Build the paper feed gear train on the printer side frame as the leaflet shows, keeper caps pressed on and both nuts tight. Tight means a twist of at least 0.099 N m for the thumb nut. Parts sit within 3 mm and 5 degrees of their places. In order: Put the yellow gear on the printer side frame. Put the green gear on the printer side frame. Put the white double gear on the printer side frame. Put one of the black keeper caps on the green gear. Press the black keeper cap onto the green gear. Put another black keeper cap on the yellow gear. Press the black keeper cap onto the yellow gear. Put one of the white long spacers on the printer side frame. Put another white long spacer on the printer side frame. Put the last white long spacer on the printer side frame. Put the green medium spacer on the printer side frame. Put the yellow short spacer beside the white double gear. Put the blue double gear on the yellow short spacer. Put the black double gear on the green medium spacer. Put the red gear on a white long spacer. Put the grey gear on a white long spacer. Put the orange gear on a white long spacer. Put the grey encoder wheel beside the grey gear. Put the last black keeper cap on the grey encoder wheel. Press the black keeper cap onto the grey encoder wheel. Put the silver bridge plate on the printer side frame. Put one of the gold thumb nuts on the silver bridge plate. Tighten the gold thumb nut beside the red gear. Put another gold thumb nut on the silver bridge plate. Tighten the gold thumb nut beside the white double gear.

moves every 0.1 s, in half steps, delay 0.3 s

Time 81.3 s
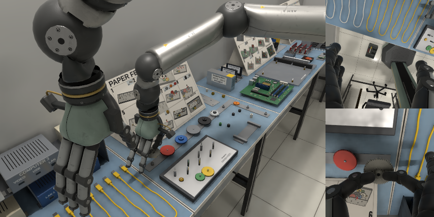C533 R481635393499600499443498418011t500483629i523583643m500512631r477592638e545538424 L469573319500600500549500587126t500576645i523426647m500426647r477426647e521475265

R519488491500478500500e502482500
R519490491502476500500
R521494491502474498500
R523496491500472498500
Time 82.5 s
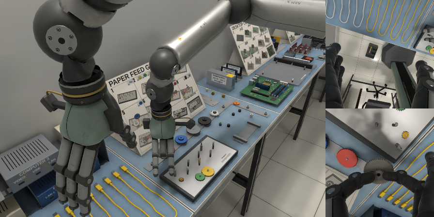C533 R492630387502600501499501400011t500483629i523583643m500512631r477592638e547529426 L469572319500600500549500587126t500576645i523426647m500426647r477426647e521476265

R525498490502468500500
R525498488500470500500e500484494
R523498491500472500500
R521498491502472500500
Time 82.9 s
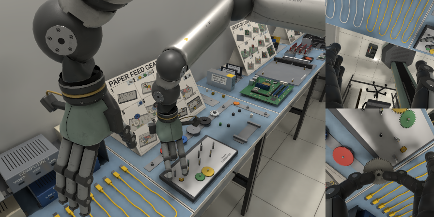C533 R497630385502600502523502403011t500483628i523583643m500512631r477592638e547527426 L469573319500600500549500587126t500576645i523426647m500426647r477426647e521476265

R521500491502476498500
R521498491500478500500
R521498491500480500500
R522498493502482500500
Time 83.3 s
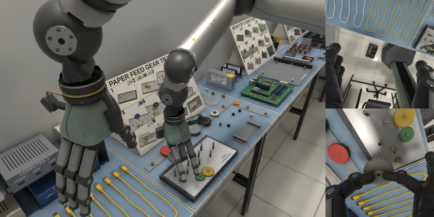C533 R501630383502600503544502410011t500483628i523583643m500512631r477592638e547523426 L469573319500600500549500587126t500576645i523426647m500426647r477426647e520475265

R520500493502482500500
R517502491500484500500
R516502493500490500500
R516504493500494500500
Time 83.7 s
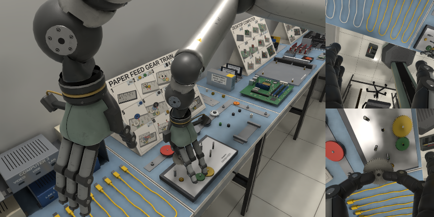C533 R506630380501600505558503419011t500483628i523583643m500512631r477592638e548521425 L469573319500600500549500587126t500576645i523426647m500426647r477426647e520475265

R514506495500496500500
R512508495
R510510497
R508510500
